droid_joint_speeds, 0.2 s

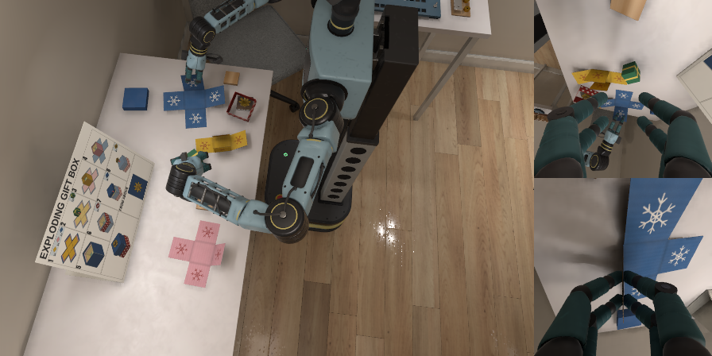R joints 46 32 -63 92 52 -71 -51, 527 -88 865, 25 24 -94, -22 96 19, 0, tips 19 -5 130, 19 6 130, -19 6 130, -19 -5 130. L joints 65 83 -79 106 119 -60 -150, 433 284 974, 10 -59 -80, 95 31 -11, 40, tips 19 28 131, 19 -28 131, -19 -28 131, -19 28 131. Torso joints 754. Base. Camera 165 760 2118, 3 -37 -93, -99 -13 2

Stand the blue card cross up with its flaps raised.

[-0.07, 0.09, 0.13, -0.02, 0.26, 0.13, -0.13, 1.00, 0.000, 0.000, 0.000, 0.000, 0.000, 0.000, 0.000, 0.000, 0.000, 0.000, 0.000, 0.000, -0.10, -0.16, 0.00, -0.28, 0.44, -0.06, 0.05, 0.65, 0.000, 0.000, 0.000, 0.000, 0.000, 0.000, 0.000, 0.000, 0.000, 0.000, 0.000, 0.000, 0.000, 0.000, 0.000, 0.00]
